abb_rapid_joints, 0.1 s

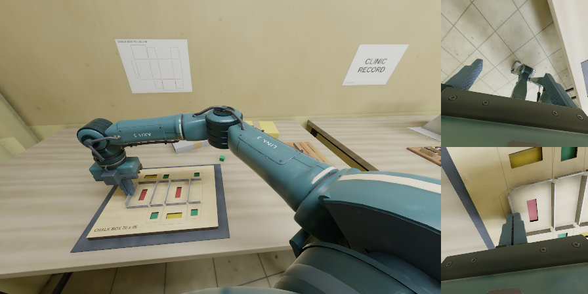R joints 92 5 -94 67 -87 88 91, 521 17 41, 0 0 -100, -49 -87 0, 1. L joints 72 79 -54 118 -84 108 -124, 360 369 127, 0 0 -100, 30 -95 0, 110. Torso joints 328. Base. Head -34 35. Camera 102 -50 424, 68 -46 -57, -56 -83 0
T_ROB_R: MoveAbsJ [91.8,5.1,-93.7,66.7,-87.0,87.6,90.6], vmax, fine, tool0;
T_ROB_R: g_MoveTo 1.0;
T_ROB_L: MoveAbsJ [72.3,79.2,-54.2,117.8,-84.4,107.7,-124.4], vmax, fine, tool0;
T_ROB_L: g_MoveTo 110.0;
Set_torso [327.7];
Set_base [0.0,0.0,0.0];
Set_head [-34.3,34.5];

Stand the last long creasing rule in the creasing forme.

T_ROB_R: MoveAbsJ [91.2,5.1,-93.9,66.5,-87.4,87.1,90.4], vmax, fine, tool0;
T_ROB_R: g_MoveTo 0.0;
Set_base [-0.1,-0.1,0.0];
